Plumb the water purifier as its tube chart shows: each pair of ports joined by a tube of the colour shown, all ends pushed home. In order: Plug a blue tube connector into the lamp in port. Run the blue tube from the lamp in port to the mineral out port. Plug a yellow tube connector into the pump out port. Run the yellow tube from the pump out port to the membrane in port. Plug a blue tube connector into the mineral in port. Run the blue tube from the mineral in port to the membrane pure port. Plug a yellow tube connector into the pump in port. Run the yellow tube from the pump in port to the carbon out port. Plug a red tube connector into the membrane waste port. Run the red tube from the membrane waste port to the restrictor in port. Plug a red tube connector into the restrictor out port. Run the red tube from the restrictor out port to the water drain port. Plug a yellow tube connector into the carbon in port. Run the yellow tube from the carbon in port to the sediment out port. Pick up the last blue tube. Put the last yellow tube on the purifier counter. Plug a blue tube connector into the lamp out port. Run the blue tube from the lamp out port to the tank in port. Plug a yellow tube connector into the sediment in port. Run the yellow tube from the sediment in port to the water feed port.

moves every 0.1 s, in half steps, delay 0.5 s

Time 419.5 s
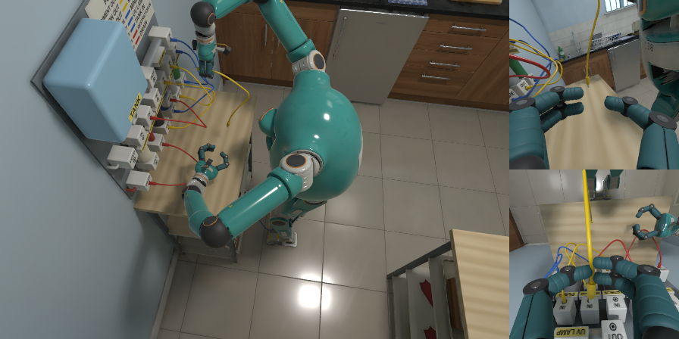C561 R456717468496600500485500401000t500489630i512506632m488506631e502675526 L460781427535513593587533463026t500522629i512479630m488479630e470727323

hold
hold
hold
hold
hold
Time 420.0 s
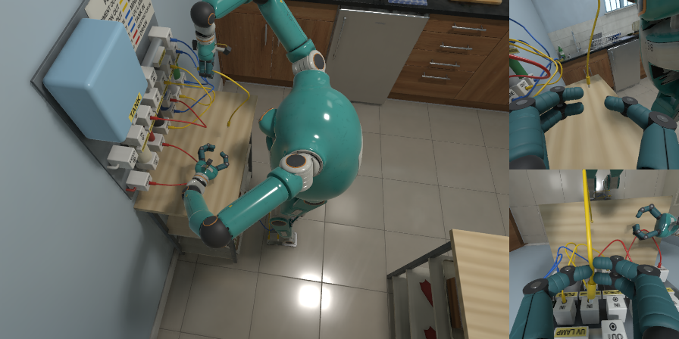C561 R456717468496600500485500401000t500489630i512506632m488506631e502675526 L460781427535513593587533463026t500522629i512479630m488479630e470727323

hold
hold
hold
hold
hold
hold
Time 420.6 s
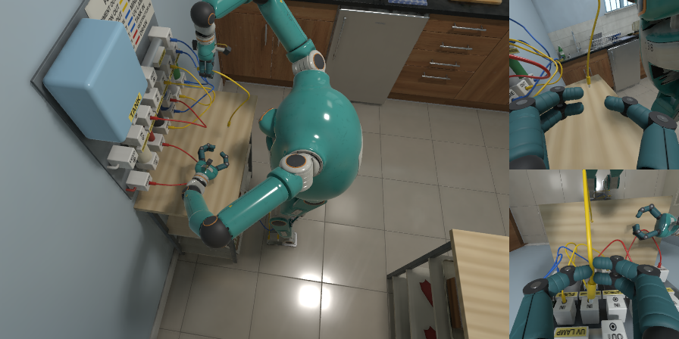C561 R456717468496600500485500401000t500489630i512506632m488506631e502675526 L460781427535513593587533463026t500522629i512479630m488479630e470727323

hold
hold
hold
hold
hold
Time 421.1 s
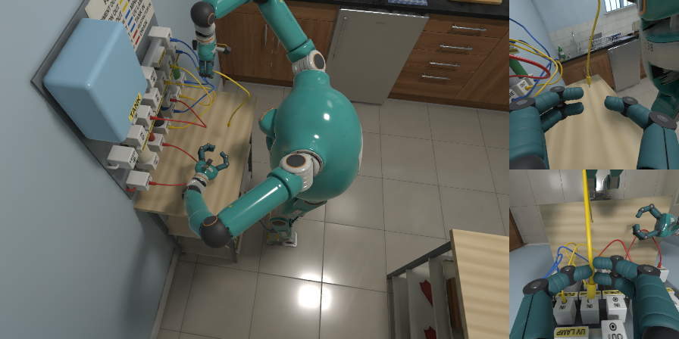C561 R456717468496600500485500401000t500489630i512506632m488506631e502675526 L460781427535513593587533463026t500522629i512479630m488479630e470727323

hold
hold
hold
hold
hold
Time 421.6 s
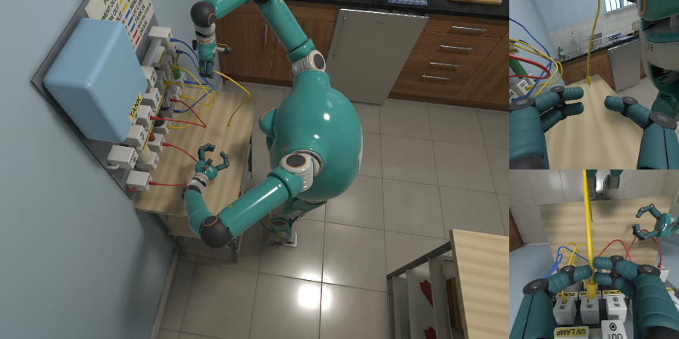C561 R456717468496600500485500401000t500489630i512506632m488506631e502675526 L460781427535513593587533463026t500522629i512479630m488479630e470727323

hold
hold
hold
hold
hold
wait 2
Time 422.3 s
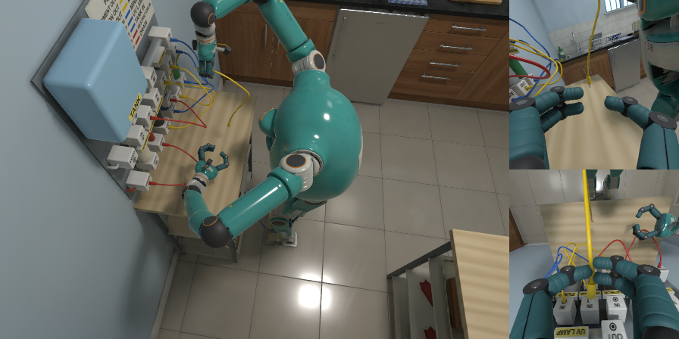C561 R456717468496600500485500401000t500489630i512506632m488506631e502675526 L460781427535513593587533463026t500522629i512479630m488479630e470727323

hold
hold
hold
hold
hold
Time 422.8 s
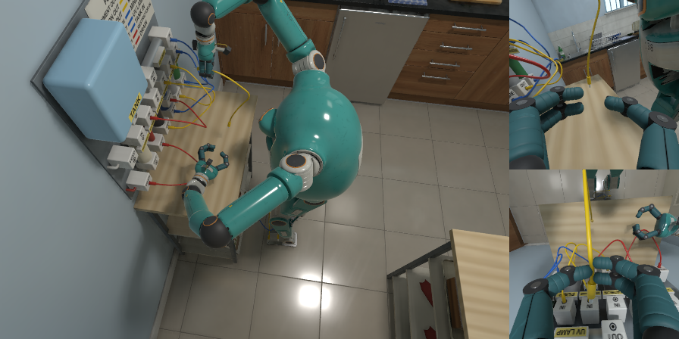C561 R456717468496600500485500401000t500489630i512506632m488506631e502675526 L460781427535513593587533463026t500522629i512479630m488479630e470727323

hold
hold
hold
hold
hold
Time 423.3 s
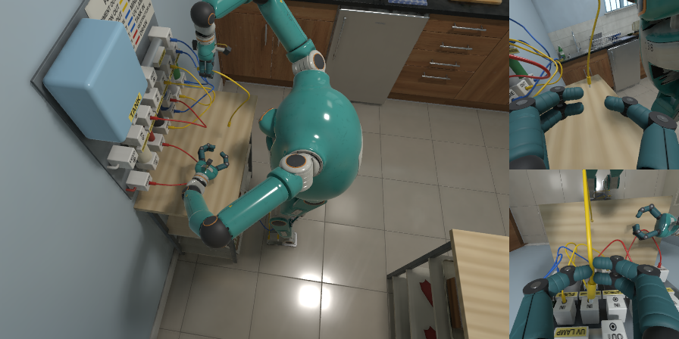C561 R456717468496600500485500401000t500489630i512506632m488506631e502675526 L460781427535513593587533463026t500522629i512479630m488479630e470727323

hold
hold
hold
hold
hold
hold
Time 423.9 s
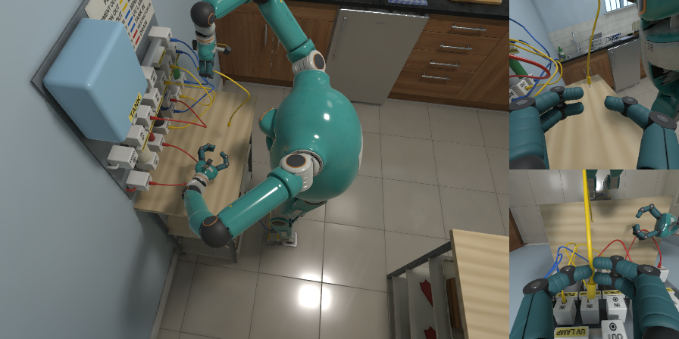C561 R456717468496600500485500401000t500489630i512506632m488506631e502675526 L460781427535513593587533463026t500522629i512479630m488479630e470727323

hold
hold
hold
hold
hold
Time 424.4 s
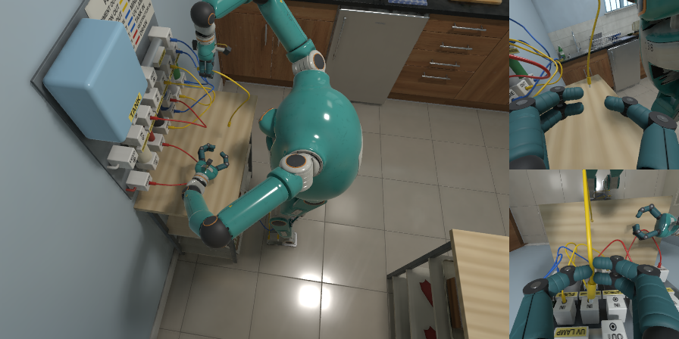C561 R456717468496600500485500401000t500489630i512506632m488506631e502675526 L460781427535513593587533463026t500522629i512479630m488479630e470727323

hold
hold
hold
hold
hold
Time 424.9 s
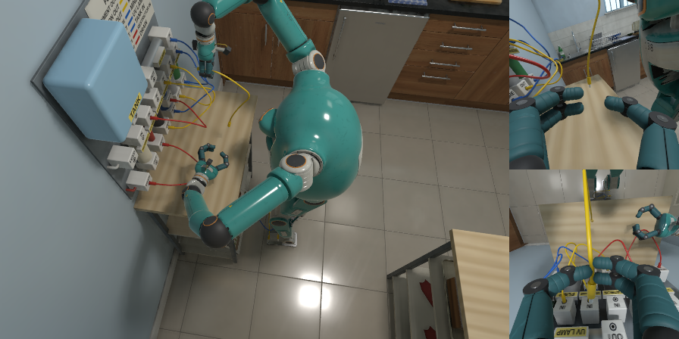C561 R456717468496600500485500401000t500489630i512506632m488506631e502675526 L460781427535513593587533463026t500522629i512479630m488479630e470727323

hold
hold
hold
hold
hold
hold
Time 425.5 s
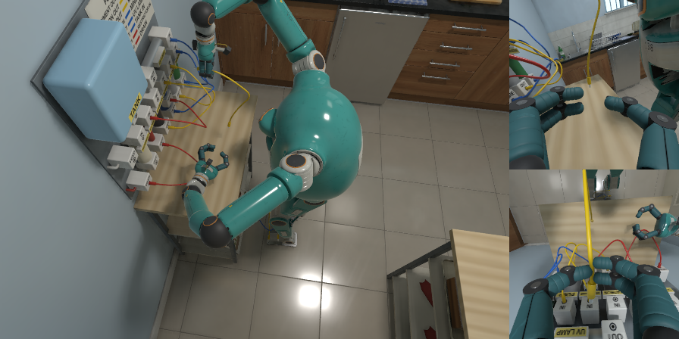C561 R456717468496600500485500401000t500489630i512506632m488506631e502675526 L460781427535513593587533463026t500522629i512479630m488479630e470727323

hold
hold
hold
hold
hold
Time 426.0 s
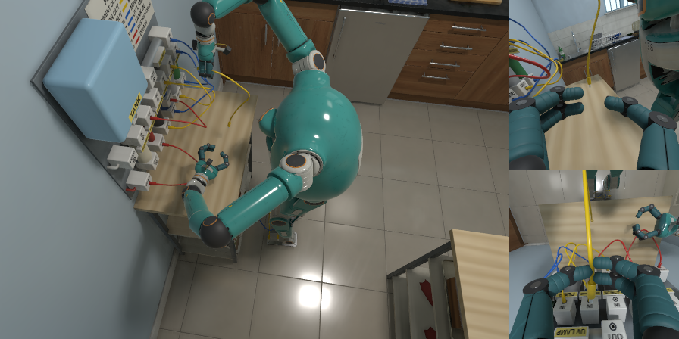C561 R456717468496600500485500401000t500489630i512506632m488506631e502675526 L460781427535513593587533463026t500522629i512479630m488479630e470727323

hold
hold
hold
hold
hold
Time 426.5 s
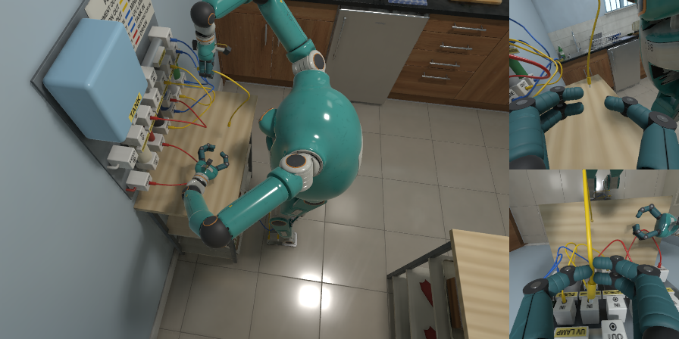C561 R456717468496600500485500401000t500489630i512506632m488506631e502675526 L460781427535513593587533463026t500522629i512479630m488479630e470727323

hold
hold
hold
hold
hold
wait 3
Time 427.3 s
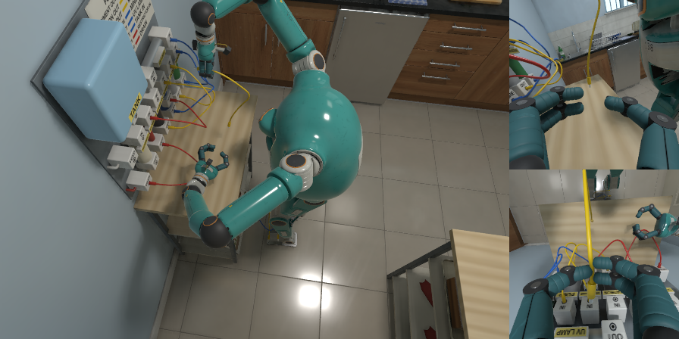C561 R456717468496600500485500401000t500489630i512506632m488506631e502675526 L460781427535513593587533463026t500522629i512479630m488479630e470727323

hold
hold
hold
hold
hold
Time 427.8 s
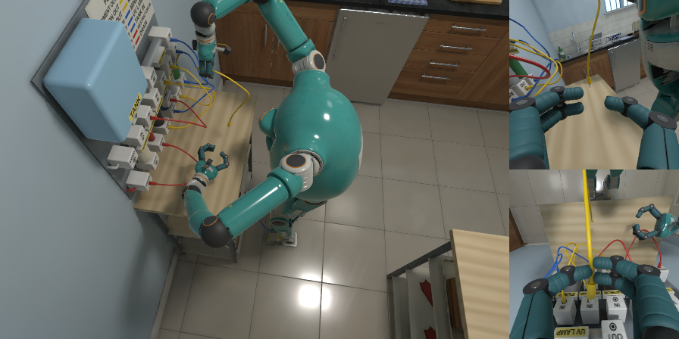C561 R456717468496600500485500401000t500489630i512506632m488506631e502675526 L460781427535513593587533463026t500522629i512479630m488479630e470727323

hold
hold
hold
hold
hold
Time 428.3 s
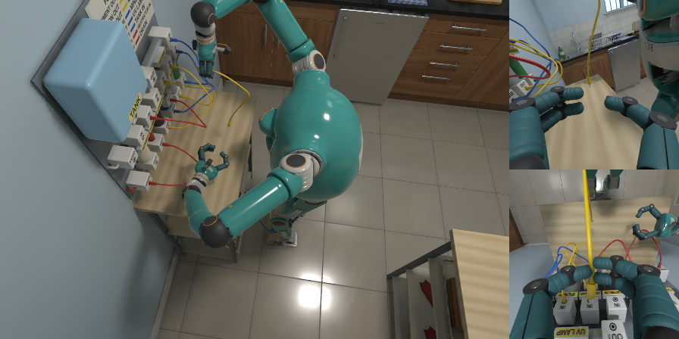C561 R456717468496600500485500401000t500489630i512506632m488506631e502675526 L460781427535513593587533463026t500522629i512479630m488479630e470727323

hold
hold
hold
hold
hold
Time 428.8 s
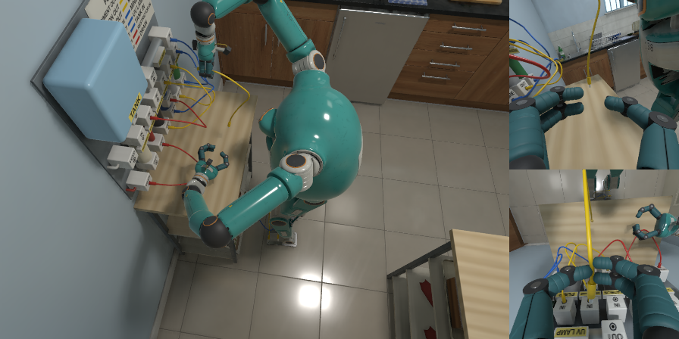C561 R456717468496600500485500401000t500489630i512506632m488506631e502675526 L460781427535513593587533463026t500522629i512479630m488479630e470727323

hold
hold
hold
hold
hold
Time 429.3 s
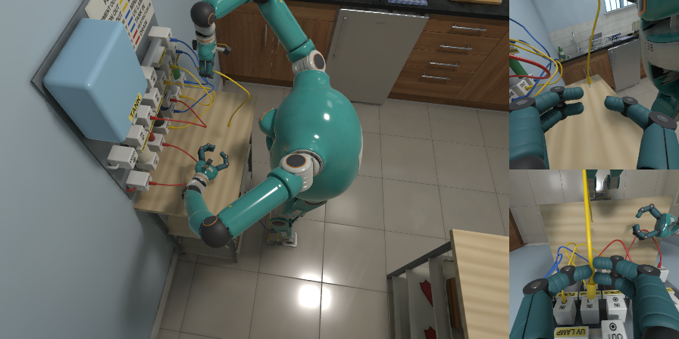C561 R456717468496600500485500401000t500489630i512506632m488506631e502675526 L460781427535513593587533463026t500522629i512479630m488479630e470727323

hold
hold
hold
hold
hold
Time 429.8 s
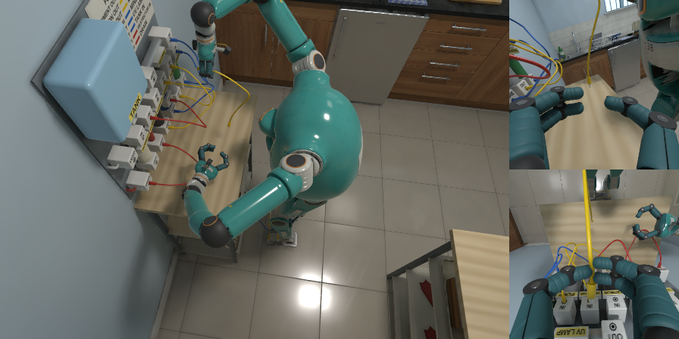C561 R456717468496600500485500401000t500489630i512506632m488506631e502675526 L460781427535513593587533463026t500522629i512479630m488479630e470727323

hold
hold
hold
L501502510
L503504520499500498500i500501500
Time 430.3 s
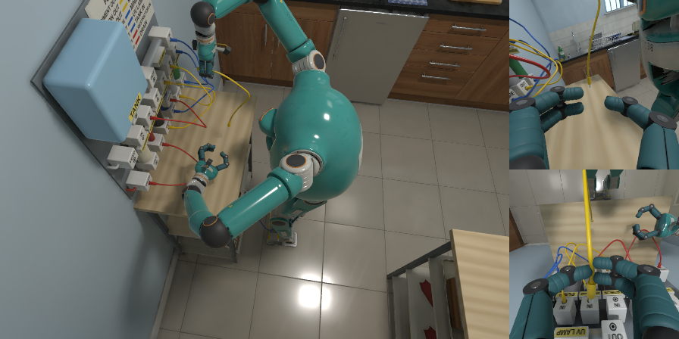C561 R456717468496600500485500401000t500489630i512506632m488506631e502675526 L460781427535513593587533463026t500522629i512479630m488479630e470727323

L504504528501500497500
L506504534501500497500
L506504540501500497500
L508504546501500497500t500499500
L510506547501498496500m500501500
L512506547501498496500
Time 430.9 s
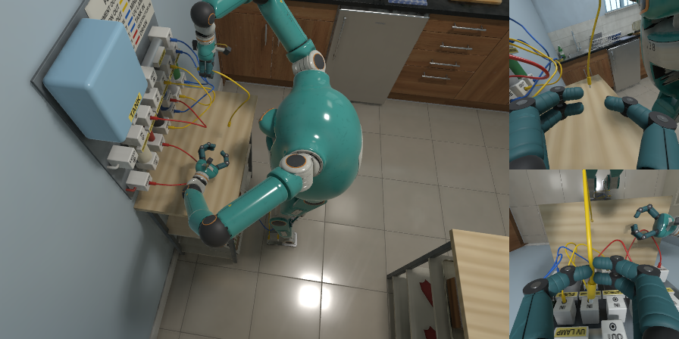C561 R456717468496600500485500401000t500489630i512506632m488506631e502675526 L460782430535513593587532463026t500522629i512479630m488479630e468728325

L510506545501500496500
L510506545501500497500
L512506545501498497500
L512506545501498497500
L512504545501500497500
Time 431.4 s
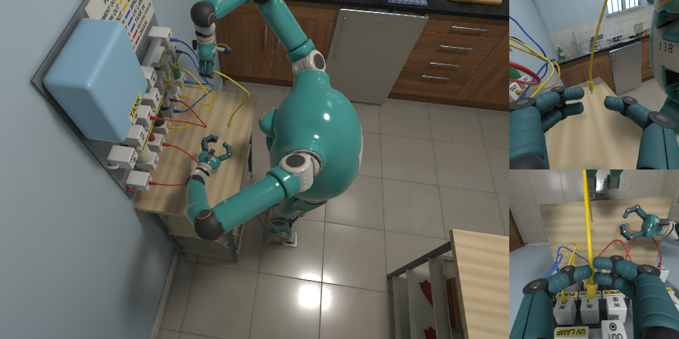C561 R456717468496600500485500401000t500489630i512506632m488506631e502675526 L463783442535510593588530463025t500521629i512480630m488479630e463733331

L512506545
L512506547499500498500
L514504546
L516504539
L513502531
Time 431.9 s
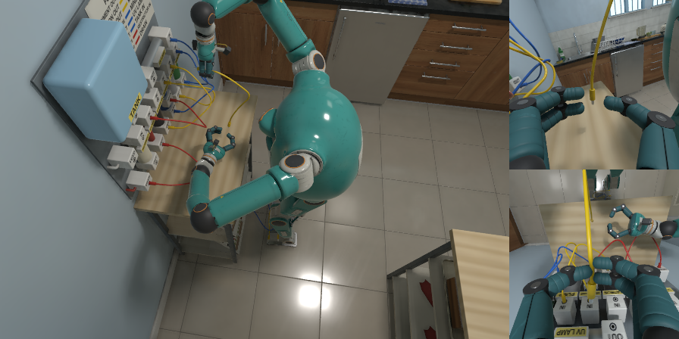C561 R456717468496600500485500401000t500489630i512506632m488506631e502675526 L466784454535508593589528464025t500521629i512480630m488480630e458739339

L510500522
L505500515
L503502508
hold
hold
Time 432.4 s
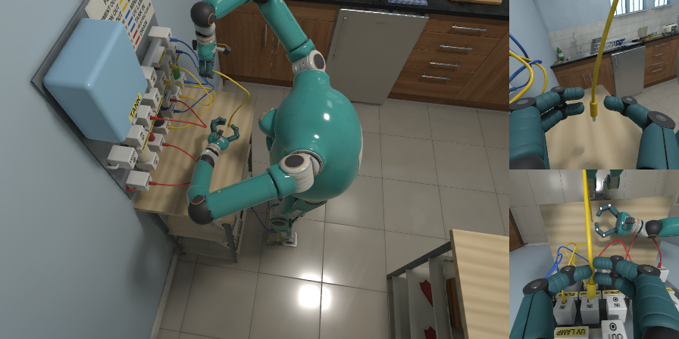C561 R456717468496600500485500401000t500489630i512506632m488506631e502675526 L470786466536508593589526463025t500521629i512480630m488480630e455744347

hold
hold
hold
hold
hold
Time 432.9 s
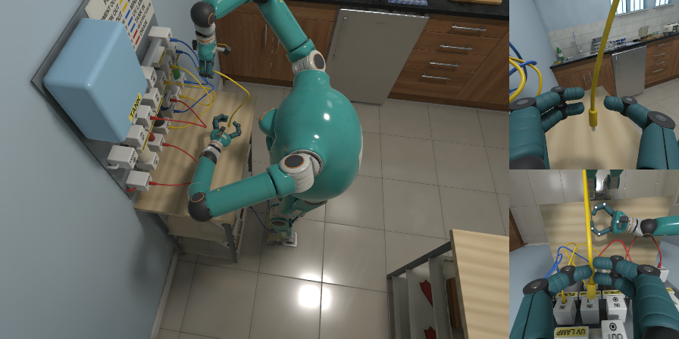C561 R456717468496600500485500401000t500489630i512506632m488506631e502675526 L471786469536508593589527464025t500521629i512480630m488480630e455745349

hold
hold
hold
hold
hold
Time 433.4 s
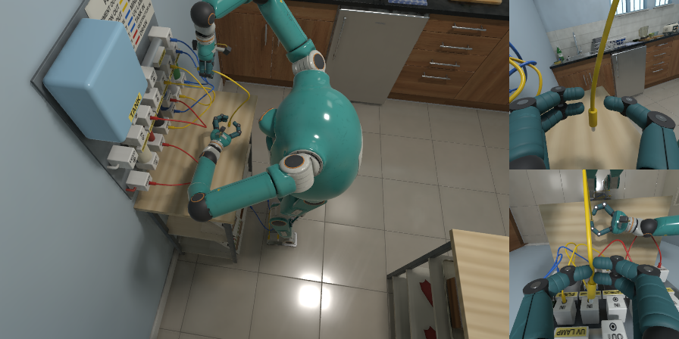C561 R456717468496600500485500401000t500489630i512506632m488506631e502675526 L471786469536508593589527464025t500521629i512480630m488480630e455745349

hold
hold
hold
hold
hold
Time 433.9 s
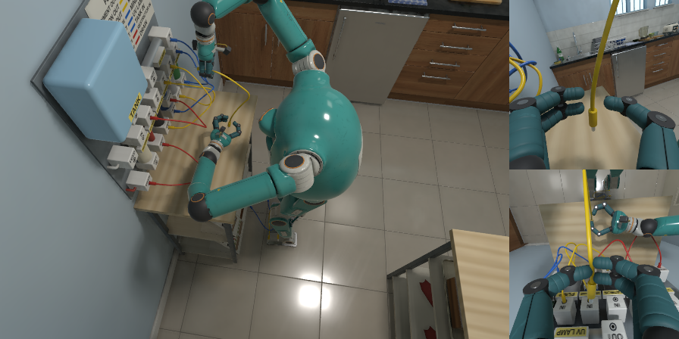C561 R456717468496600500485500401000t500489630i512506632m488506631e502675526 L471786469536508593589527464025t500521629i512480630m488480630e455745349

hold
hold
hold
hold
hold
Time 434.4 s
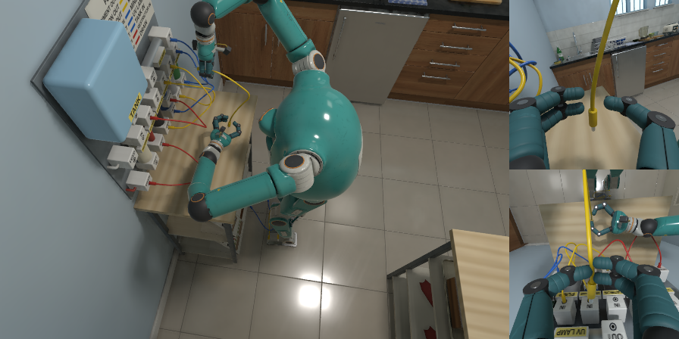C561 R456717468496600500485500401000t500489630i512506632m488506631e502675526 L471786469536508593589527464025t500521629i512480630m488480630e455745349

hold
hold
hold
hold
hold
hold
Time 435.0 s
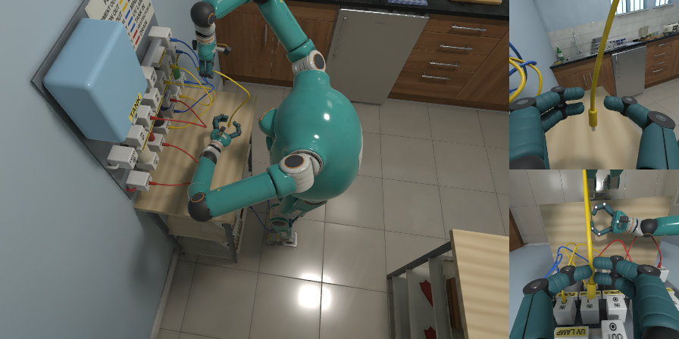C561 R456717468496600500485500401000t500489630i512506632m488506631e502675526 L471786469536508593589527464025t500521629i512480630m488480630e455745349

hold
hold
hold
hold
hold
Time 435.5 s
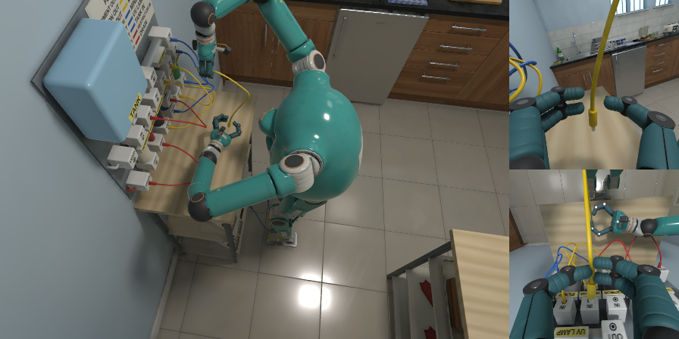C561 R456717468496600500485500401000t500489630i512506632m488506631e502675526 L471786469536508593589527464025t500521629i512480630m488480630e455745349

hold
hold
hold
hold
hold
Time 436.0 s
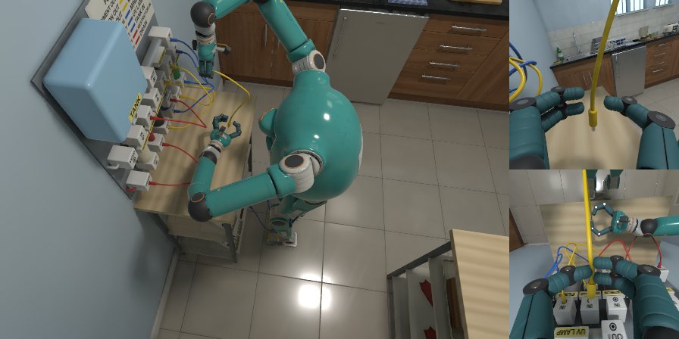C561 R456717468496600500485500401000t500489630i512506632m488506631e502675526 L471786469536508593589527464025t500521629i512480630m488480630e455745349

hold
hold
hold
hold
hold
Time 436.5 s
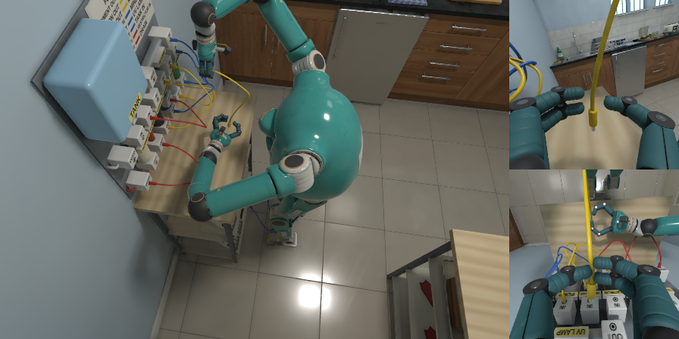C561 R456717468496600500485500401000t500489630i512506632m488506631e502675526 L471786469536508593589527464025t500521629i512480630m488480630e455745349

hold
hold
hold
hold
hold
hold
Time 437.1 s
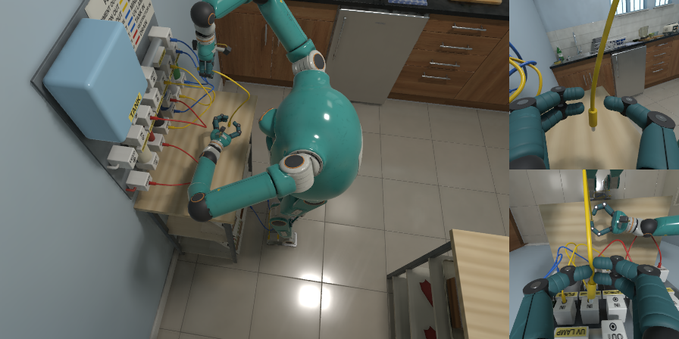C561 R456717468496600500485500401000t500489630i512506632m488506631e502675526 L471786469536508593589527464025t500521629i512480630m488480630e455745349

hold
hold
hold
hold
hold
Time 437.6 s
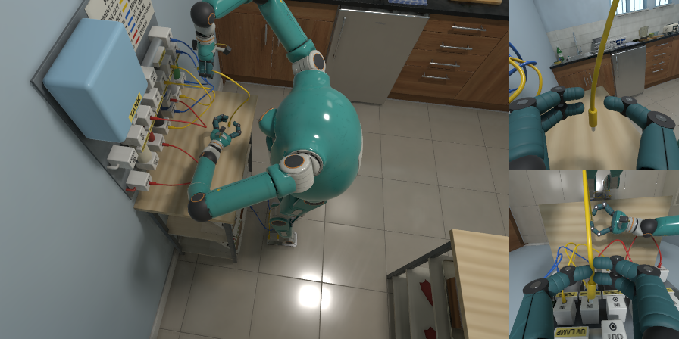C561 R456717468496600500485500401000t500489630i512506632m488506631e502675526 L471786469536508593589527464025t500521629i512480630m488480630e455745349

hold
hold
hold
hold
hold
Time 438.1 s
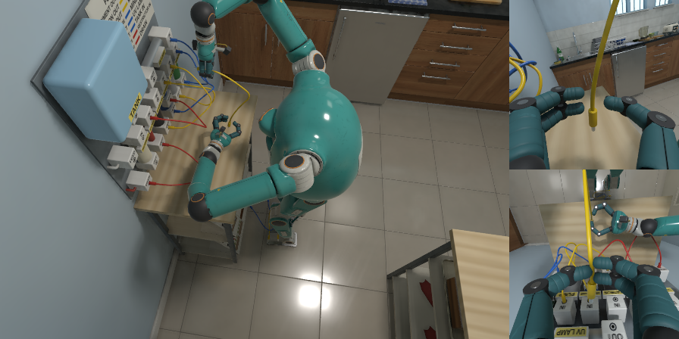C561 R456717468496600500485500401000t500489630i512506632m488506631e502675526 L471786469536508593589527464025t500521629i512480630m488480630e455745349

hold
hold
hold
hold
hold
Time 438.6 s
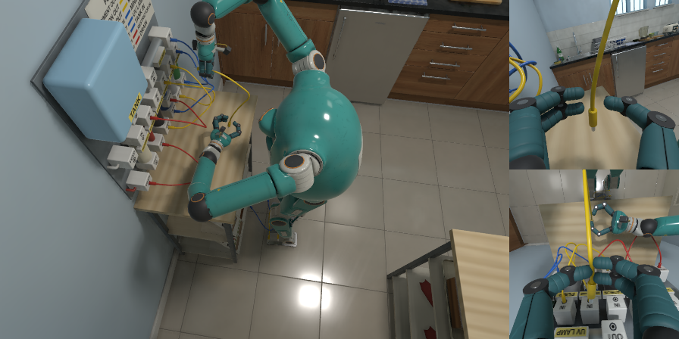C561 R456717468496600500485500401000t500489630i512506632m488506631e502675526 L471786469536508593589527464025t500521629i512480630m488480630e455745349

hold
hold
hold
hold
hold
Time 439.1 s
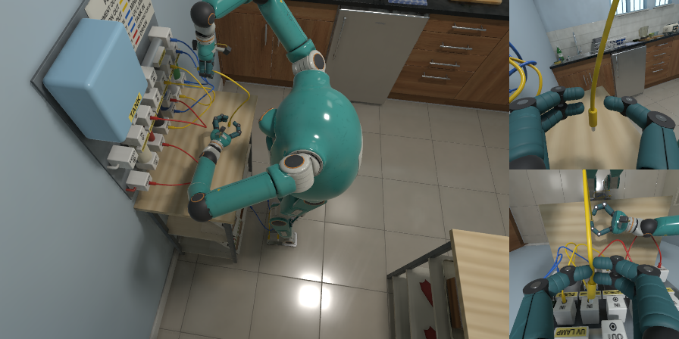C561 R456717468496600500485500401000t500489630i512506632m488506631e502675526 L471786469536508593589527464025t500521629i512480630m488480630e455745349

hold
hold
hold
hold
hold
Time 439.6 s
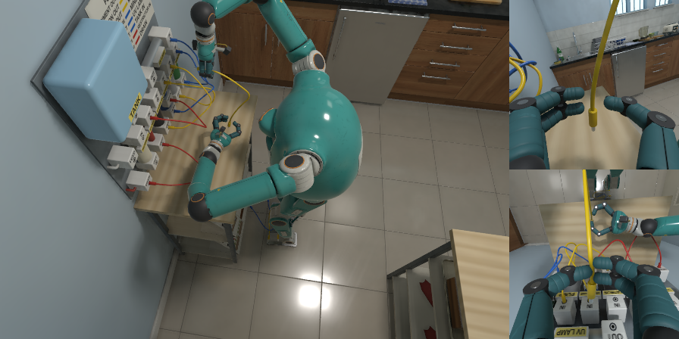C561 R456717468496600500485500401000t500489630i512506632m488506631e502675526 L471786469536508593589527464025t500521629i512480630m488480630e455745349

hold
hold
hold
hold
hold
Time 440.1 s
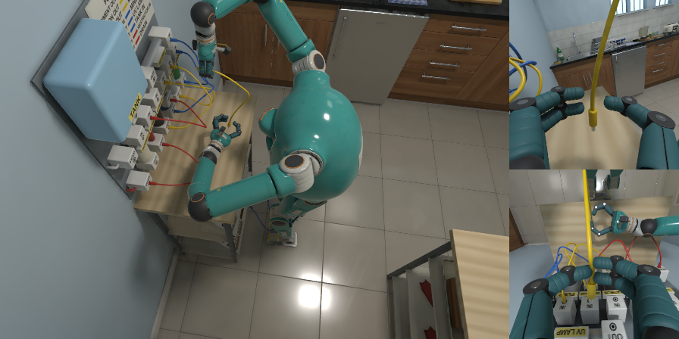C561 R456717468496600500485500401000t500489630i512506632m488506631e502675526 L471786469536508593589527464025t500521629i512480630m488480630e455745349

hold
hold
hold
hold
hold
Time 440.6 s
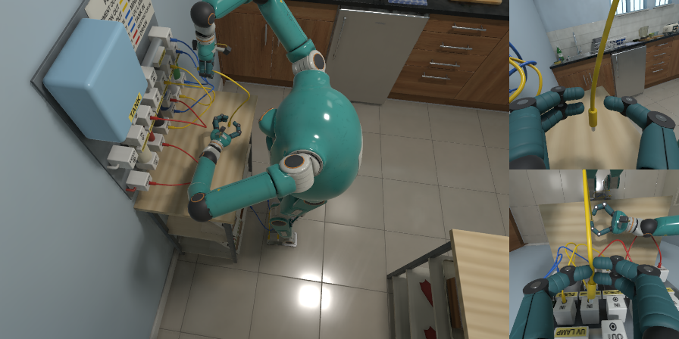C561 R456717468496600500485500401000t500489630i512506632m488506631e502675526 L471786469536508593589527464025t500521629i512480630m488480630e455745349

hold
hold
hold
hold
hold
hold
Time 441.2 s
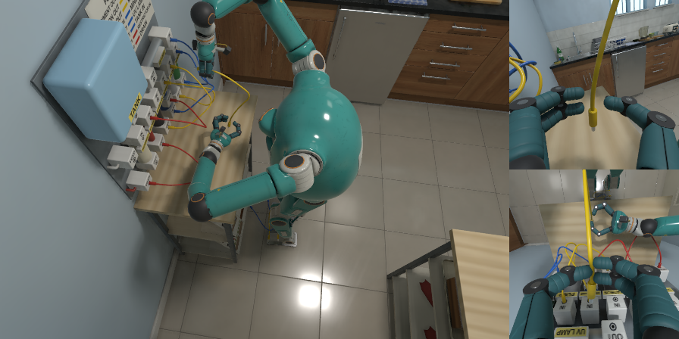C561 R456717468496600500485500401000t500489630i512506632m488506631e502675526 L471786469536508593589527464025t500521629i512480630m488480630e455745349

hold
hold
hold
hold
hold
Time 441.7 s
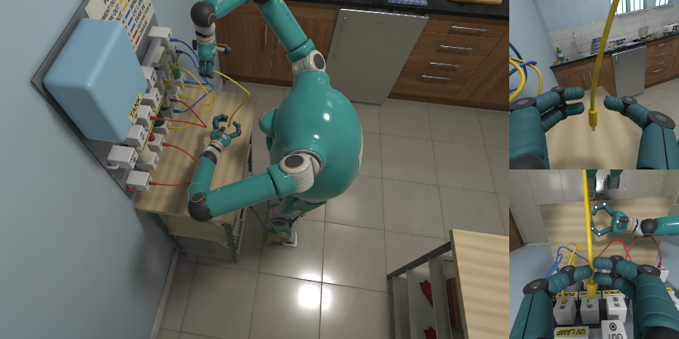C561 R456717468496600500485500401000t500489630i512506632m488506631e502675526 L471786469536508593589527464025t500521629i512480630m488480630e455745349

hold
hold
hold
hold
hold
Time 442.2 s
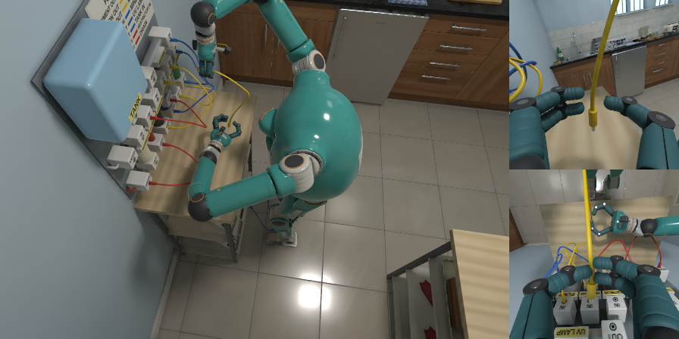C561 R456717468496600500485500401000t500489630i512506632m488506631e502675526 L471786469536508593589527464025t500521629i512480630m488480630e455745349

hold
hold
hold
hold
L499496503
L499494503t500498499i500502499m500502499
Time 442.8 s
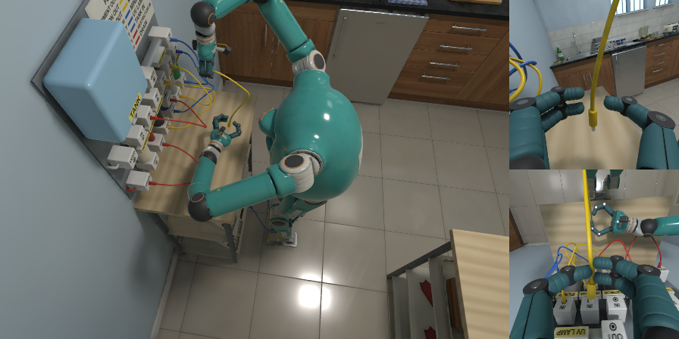C561 R456717468496600500485500401000t500489630i512506632m488506631e502675526 L471786469536508593589527464025t500521629i512480630m488480630e455745349

Lt500496500i500505500m500505500
Lt500496500
Lt500496501i500504501m500504501
Li500503500m500503500
Lt500500499i500501499m500501499
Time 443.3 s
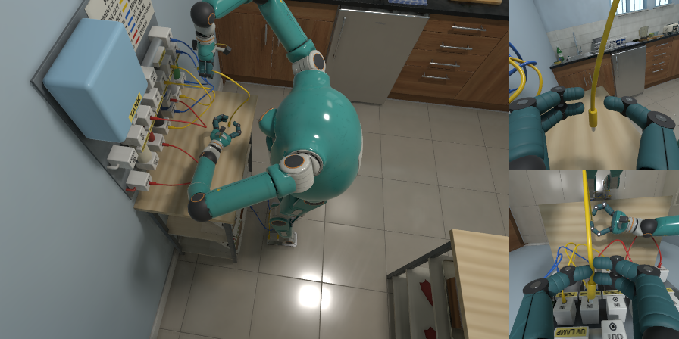C561 R456717468496600500485500401000t500489630i512506632m488506631e502675526 L471786469536508593589527464025t500521629i512480630m488480630e455745349

Lt500499500i500501500m500501500
Lt500499499i500501500m500502500
Lt500498501i500502501m500503501
Lt500496500i500504500m500505500
Lt500496500i500505500m500505500
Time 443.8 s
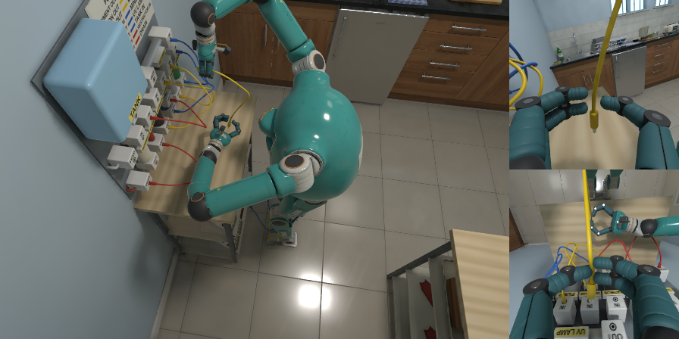C561 R456717468496600500485500401000t500489630i512506632m488506631e502675526 L471785469536508593589527464014t500516630i512485630m488485631e455745349

Lt500496500i500505500m500505500
Lt500496500i500505500m500505500
Lt500496500i500505500m500505500
Lt500496500i500505500m500505500
Lt500500499i500506499m500506499
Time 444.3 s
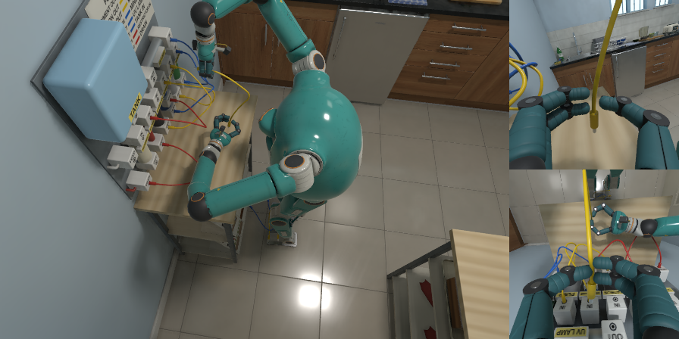C561 R456717468496600500485500401000t500489630i512506632m488506631e502675526 L471785469536508593589527464008t500514629i512488631m488489631e455745349

Li500506499m500507499
Li500507499
Lt500496498i500502498m500502498
Lt500492497i500503497m500503497
Lt500490495i500504496m500505496
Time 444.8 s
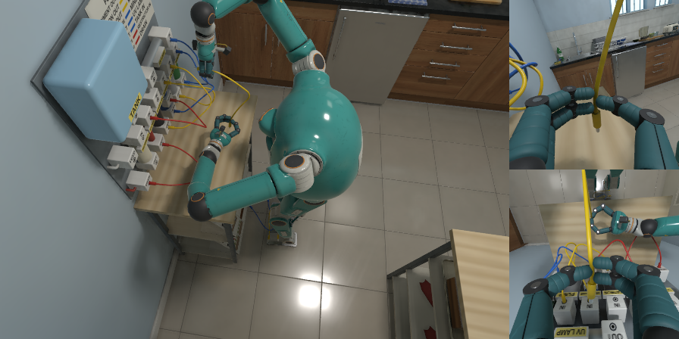C561 R456717468496600500485500401000t500489630i512506632m488506631e502675526 L471785469536508593589527464001t500511631i512493632m488493632e455745349

Lt500491495m500506496
Li500506496
hold
hold
hold
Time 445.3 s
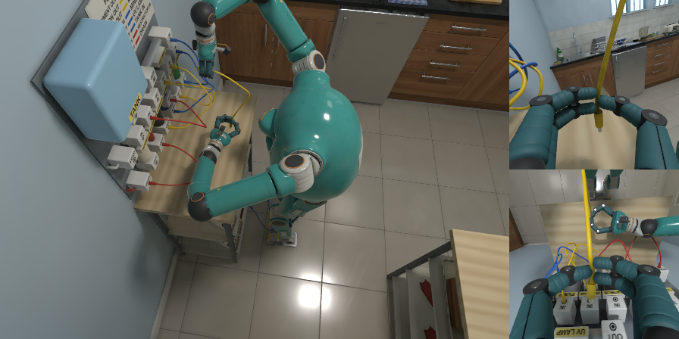C561 R456717468496600500485500401000t500489630i512506632m488506631e502675526 L471785469536508593589527464000t500512631i512495632m488495632e455745349

hold
hold
hold
hold
hold
